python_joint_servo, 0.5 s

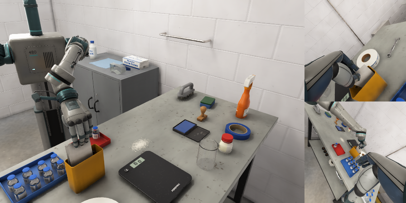R joints 147 72 61 103 -33 -89 13, 489 -250 324, 0 0 -100, 71 70 0, 93, tips 15 -10 122, 21 103 119, 4 105 123, -13 105 119, -28 101 98. L joints 106 -10 34 27 102 50 -145, 805 18 166, 21 2 -98, -97 -10 -22, 0, tips 15 -40 121, 22 -56 121, 4 -54 122, -13 -52 119, -28 -53 107. Torso joints 843. Camera 1396 -60 591, -77 45 -45, 50 87 2
right.servo_j([2.567, 1.249, 1.060, 1.806, -0.583, -1.549, 0.231])
right.gripper.move(0.093)
right.move_thumb(0.015, -0.010, 0.122)
right.move_index(0.021, 0.103, 0.119)
right.move_middle(0.004, 0.105, 0.123)
right.move_ring(-0.013, 0.105, 0.119)
right.move_little(-0.028, 0.101, 0.098)
left.servo_j([1.854, -0.173, 0.600, 0.479, 1.779, 0.864, -2.537])
left.gripper.move(0.000)
left.move_thumb(0.015, -0.040, 0.121)
left.move_index(0.022, -0.056, 0.121)
left.move_middle(0.004, -0.054, 0.122)
left.move_ring(-0.013, -0.052, 0.119)
left.move_little(-0.028, -0.053, 0.107)
torso.move(0.843)

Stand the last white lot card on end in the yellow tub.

left.servo_j([1.886, -0.140, 0.595, 0.549, 1.769, 0.838, -2.502])
left.move_thumb(0.015, -0.054, 0.115)
left.move_index(0.021, -0.049, 0.120)
left.move_middle(0.004, -0.050, 0.121)
left.move_ring(-0.012, -0.050, 0.119)
